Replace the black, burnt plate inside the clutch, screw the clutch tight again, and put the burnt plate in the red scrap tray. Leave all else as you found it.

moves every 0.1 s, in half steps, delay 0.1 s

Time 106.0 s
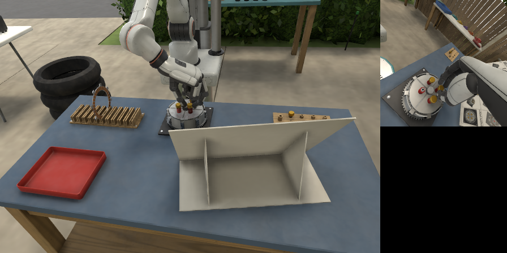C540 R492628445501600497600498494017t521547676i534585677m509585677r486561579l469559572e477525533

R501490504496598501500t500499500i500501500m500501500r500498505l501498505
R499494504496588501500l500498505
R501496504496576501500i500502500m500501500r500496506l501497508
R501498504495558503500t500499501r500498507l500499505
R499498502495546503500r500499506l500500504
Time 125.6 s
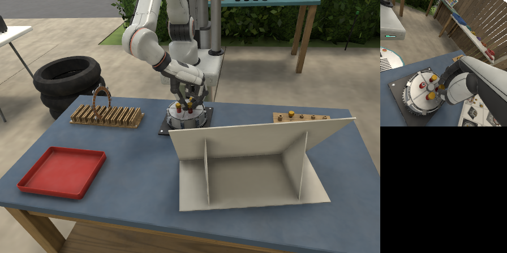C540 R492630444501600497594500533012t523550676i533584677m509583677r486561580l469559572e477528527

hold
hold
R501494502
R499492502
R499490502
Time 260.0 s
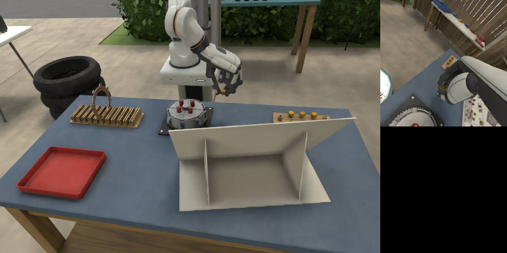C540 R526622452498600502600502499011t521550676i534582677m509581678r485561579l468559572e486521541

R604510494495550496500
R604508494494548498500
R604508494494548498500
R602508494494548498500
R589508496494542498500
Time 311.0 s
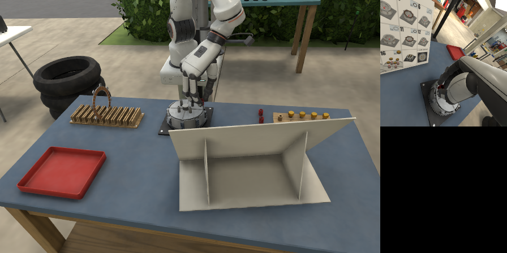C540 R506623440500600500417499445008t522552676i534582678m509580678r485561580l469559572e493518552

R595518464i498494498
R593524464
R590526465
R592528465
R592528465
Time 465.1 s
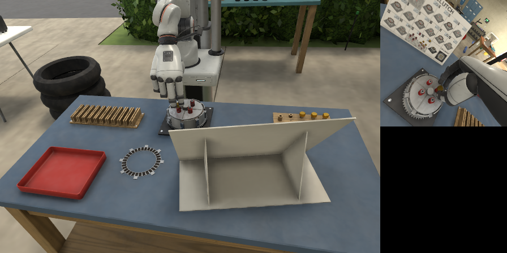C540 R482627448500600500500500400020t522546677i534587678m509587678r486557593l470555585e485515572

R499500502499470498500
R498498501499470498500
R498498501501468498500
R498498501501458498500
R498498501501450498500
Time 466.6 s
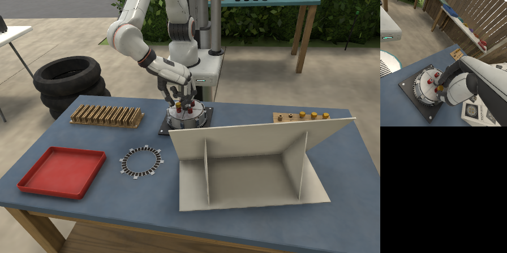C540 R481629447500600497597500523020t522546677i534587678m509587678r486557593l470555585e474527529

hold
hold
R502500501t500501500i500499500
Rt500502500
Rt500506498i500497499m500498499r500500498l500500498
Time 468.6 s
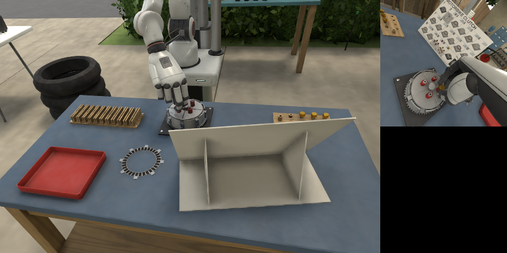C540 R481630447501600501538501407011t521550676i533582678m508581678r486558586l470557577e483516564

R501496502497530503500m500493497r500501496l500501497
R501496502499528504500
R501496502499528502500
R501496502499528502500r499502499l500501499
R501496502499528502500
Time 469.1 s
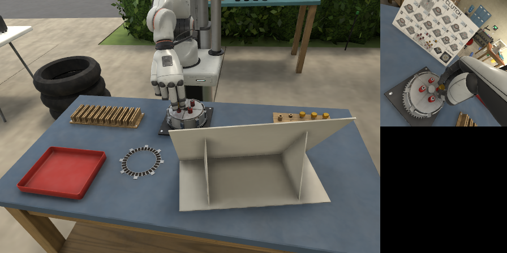C540 R481630447500600500507500400011t521550676i534583678m509581678r486559581l469558573e485515569

R501496502499528502500
R501496502500528500500
R501496502500528500500
R501496502499530502500
R501496502499530502500
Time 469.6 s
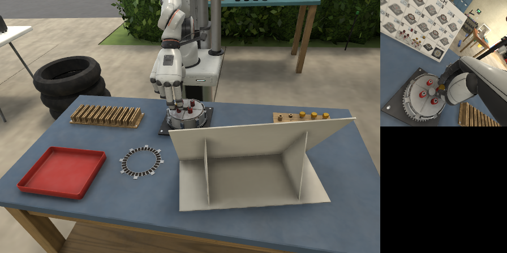C540 R481630448501600500481500402011t521550676i534583678m509581678r486560580l469559573e485515571

R502496501501530502500
R502496501501530502500
R502496501499530502500
R502496501499540502500
R500496500499562502500
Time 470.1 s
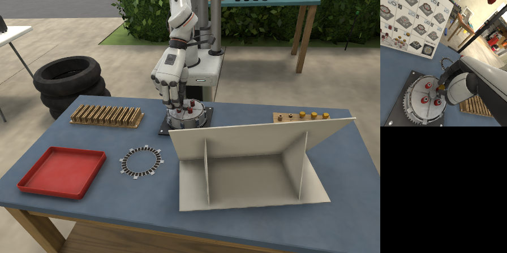C540 R482630448500600500454500411011t521550676i534583678m509581678r486560580l469559573e485515569

R500496500499578502500
R502496499501588502500
R501496498501596502500
R501496498501600502500
R501496498501608502500
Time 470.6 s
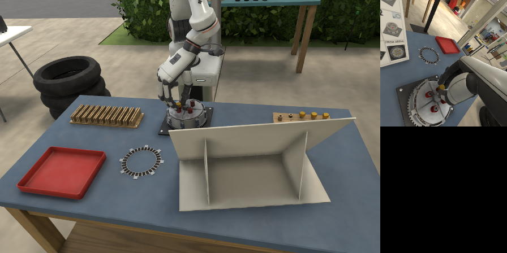C540 R482631448501600499407500464011t521549676i534583678m509580678r486560580l469559573e489517554

R501496498502610501500
R499496498502608501500
R499496498502608501500
R499496498502610501500
R496496499501608498500
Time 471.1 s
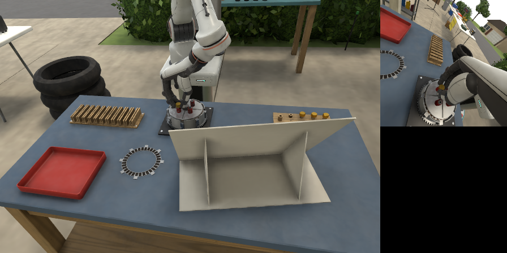C540 R482631447499600499421500561011t521550676i534583678m509580678r486560580l469559573e494529526

R496496499501610498500
R496496501499610498500
R496496501498608499500
R496496501499606498500t502510497i499493498m500494497r500501499
R495496503499602498500
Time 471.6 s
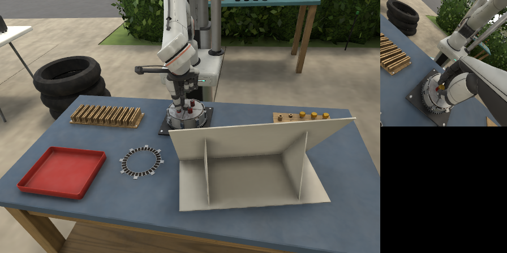C540 R482631447498600500512500599011t521550676i534583678m509580678r485560580l469559573e485538513

R497494503499582498500
R498494501499542498500
hold
hold
Rt502507498i498496498m500497498
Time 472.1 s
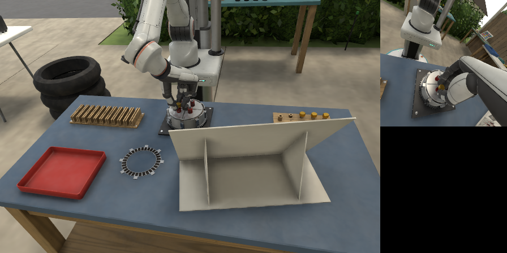C540 R482631447499600501564500577011t521549676i534582678m509580678r486561580l469559572e478537515

hold
hold
R498492501m500496499
hold
Rm500495498
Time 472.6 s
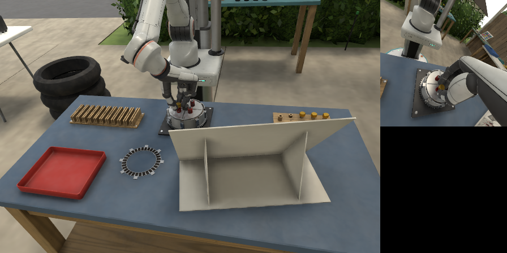C540 R482631447500600500564500577012t521550676i533583678m509581678r486561580l469559572e477536515

Rt502509498i499494498
Rt502510497i499493498m500494497
Rt501506499i499496499m500496499
R497494503t500501500i500499500m500499500
Rt500499500i500501500m500501500
Rt500498499m500501499
R497496503t500498499i500502499m500502499
Rt500498500
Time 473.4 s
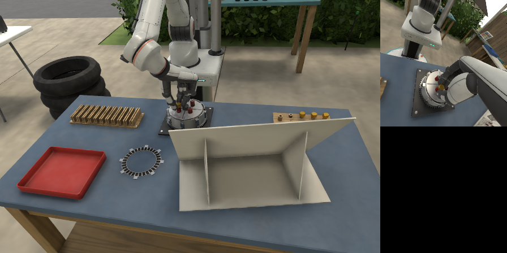C540 R481630447500600500564500577015t521548676i534585678m509583679r486561580l469559572e477536516

R498496501500484500500
R499490502500446500500t500501500i499500500
R501484502500414500500
R502484501500396500500
R502490501502392501500r500500501l500500501
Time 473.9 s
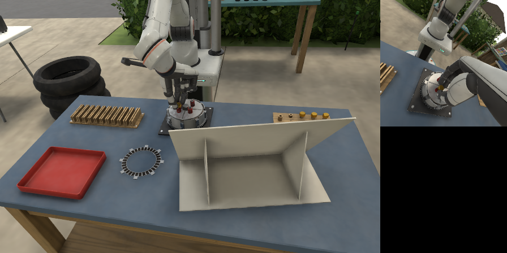C540 R481627447501600499523501597017t521548676i533586677m509585678r486561580l469559572e484537514

R504496501503392503500t500499501i501500501m500503500r500497504l500500504
R503498503501392502500i501501501r500497509l501497507
R503498503501390502500t500499501m500502500r500499506l501498504
R501496504501390502500t500499500r500500503l501498506
R501498504499390502500r500500503l501498504
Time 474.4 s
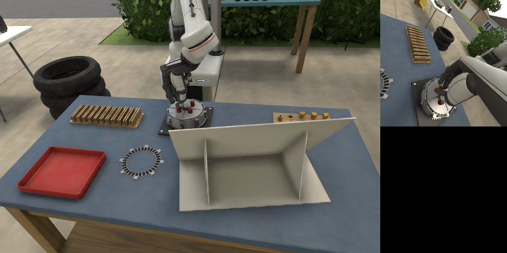C540 R482627446501600500436501577020t521547677i534587678m509587678r486558587l469557579e492531522

R501498504499388502500l501498504
R501496504499390502500r500500503l501500502
R501496504500392500500r500500503l500500502
R500498506498394499500r500500503
R500498508496400499500r500499502
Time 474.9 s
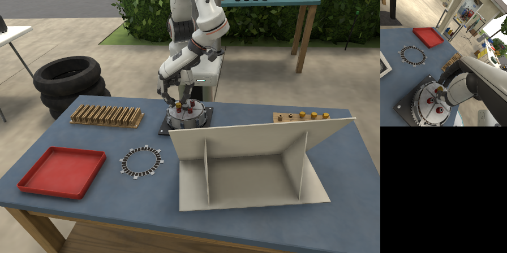C540 R482627447500600502403500475020t521546676i534587678m509587678r486558592l469555584e490518553

R500498508499408498500l501500500
R500498506499416498500
R501498504497426497500
R499498504497444497500
R497498503496460499500
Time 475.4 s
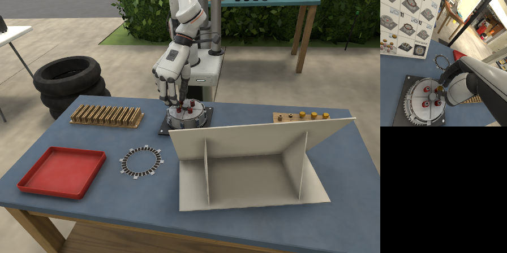C540 R482627447500600502445501417020t521546676i534587678m509587678r486557594l470555585e485515569

R498498501499466498500
R499498502499468498500
R498498501499470498500
R497500503499468498500
R498500501499468498500
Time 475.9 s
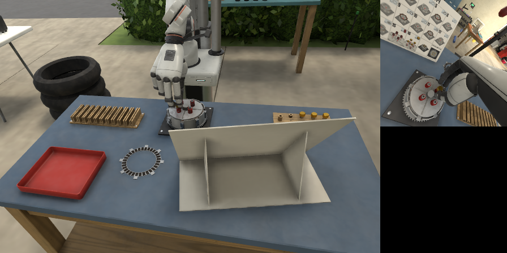C540 R482626448499600501476501403020t521546676i534587678m509587678r486557594l470555585e485515573

R498498501499470498500
R499498502501470498500
R499500502501470498500
R498500501499470498500
R498498501499470498500
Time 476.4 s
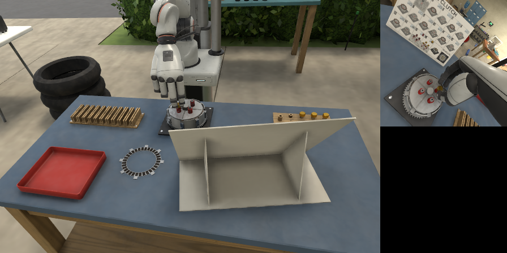C540 R482626448499600501506501400020t521546676i534587678m509587678r486557594l470555585e485515572

R498498501501470498500
R500500500501466498500
R500500500501458498500
R498500501501452498500
R498498501499450496500
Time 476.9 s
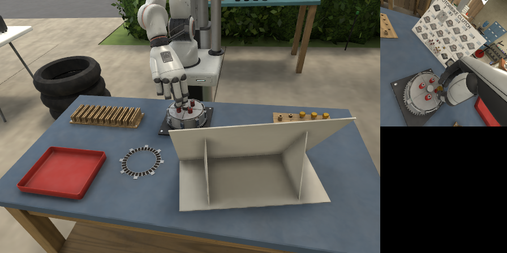C540 R481626448499600500538501408020t521546676i534587678m509587678r486557594l470555585e484515566

R498500501501444496500
R498500501502430499500
R498502499502416499500
R496504499503406497500
R496508501503396497500
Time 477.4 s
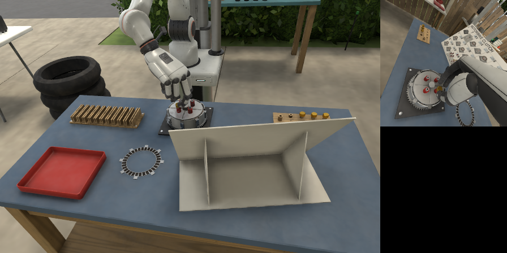C540 R481626447499600499584500446020t521546676i534587678m509587678r486557594l470555585e478518551

R498514501504392499500
R500518500504392499500
R500516500506426500500
R498508499506470500500
hold
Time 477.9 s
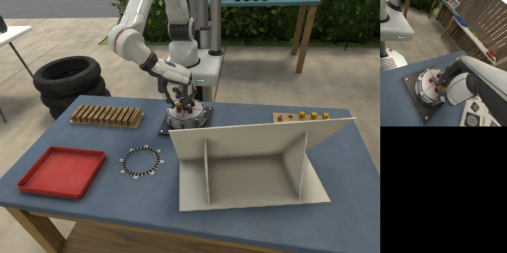C540 R481629447501600498594500534020t521546676i534587678m509587678r486557594l470555585e474529526

hold
hold
hold
R501500504
R501502504
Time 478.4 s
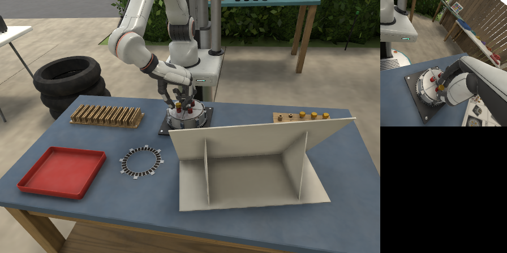C540 R481630447501600500593500536020t521546676i534587678m509587678r486557594l470555585e474530524

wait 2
Ri500499500m500499500
hold
Rt501504499i500497499m500497499r500500499l500501499
Rt500502500i500497500m500497500r500500501l500501500
Rt500503500i500495500m500495500r500500501
R501500502t500498500m500495500l500500501
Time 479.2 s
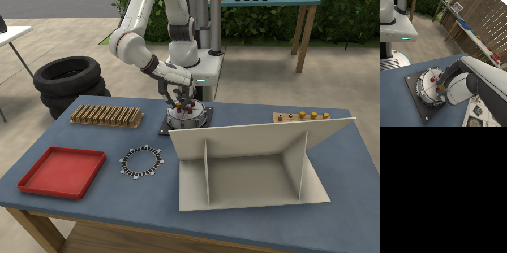C540 R481630447500600500593500536015t521548676i534584678m509584678r486557594l470556584e474530524

R499500502499508502500t500499500i500499499m500499499
R499500502499546502500t500505499i499498499m500498499r500500498l501500499
R497498503500586500500t501511498i499496499m499496498r500500496l501500496
R499496504498606499500t501513496i499494498m499494497r500500496
R499496504496610501500i499493498r500500496l501501496
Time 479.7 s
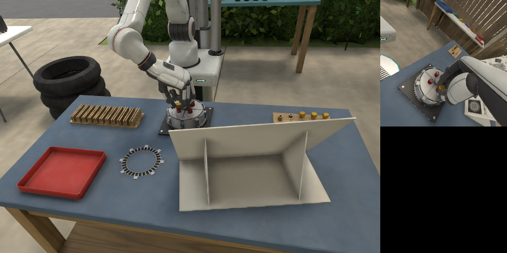C540 R481631447500600502600500494012t521549676i534582678m509582678r486557591l470556582e474526531

R501496504496604501500t502512497i498493498m500494498r500500496l501501496
R501496504496596501500r500500496
R501496504496582501500t503513497m500495499r500501496l500501497
R501496504495566503500m500496498r500501496l500501497
R501498504497556503500
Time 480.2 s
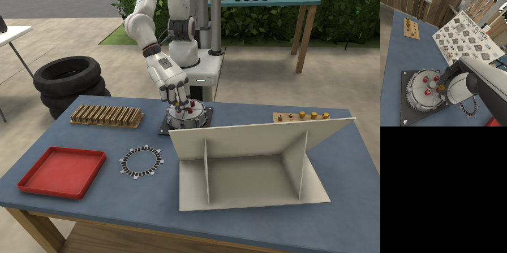C540 R481630447501600501559500420011t521549676i533582678m509580678r486557585l470558577e480517556

R501498504499554504500i499492497r499501497l500501497
R501498504498548501500
R501498502498538501500m500495498r499502498l500501498
R501498502499530502500
R501498502499528502500
